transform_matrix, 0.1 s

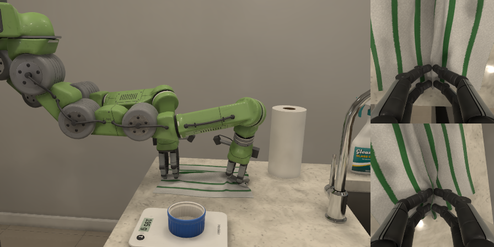R 579 -491 22, 18 33 -93, 83 46 32, 0, tips 19 -5 147, 18 10 147, -18 5 146, -18 -8 148. L 432 -335 17, 5 -5 -100, -69 -72 0, 0, tips 18 7 148, 18 -9 148, -18 -7 147, -18 10 147. Camera -165 -1172 456, 60 76 -25, 79 -62 0
right matrix: -0.534 0.827 0.176 0.579 0.824 0.462 0.327 -0.491 0.190 0.319 -0.928 0.022; gripper: 0.000; thumb: 0.019 -0.005 0.147; index: 0.018 0.010 0.147; middle: -0.018 0.005 0.146; ring: -0.018 -0.008 0.148
left matrix: 0.717 -0.694 0.054 0.432 -0.693 -0.719 -0.052 -0.335 0.075 -0.001 -0.997 0.017; gripper: 0.000; thumb: 0.018 0.007 0.148; index: 0.018 -0.009 0.148; middle: -0.018 -0.007 0.147; ring: -0.018 0.010 0.147

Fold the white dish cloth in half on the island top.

right matrix: -0.533 0.827 0.175 0.579 0.824 0.462 0.328 -0.492 0.190 0.319 -0.928 0.022; thumb: 0.019 0.024 0.128; index: 0.018 -0.030 0.119; middle: -0.018 -0.035 0.116; ring: -0.018 0.036 0.116
left matrix: 0.717 -0.695 0.055 0.432 -0.693 -0.719 -0.049 -0.334 0.074 -0.003 -0.997 0.013; thumb: 0.018 -0.024 0.128; index: 0.018 0.034 0.117; middle: -0.018 0.031 0.119; ring: -0.018 -0.030 0.119
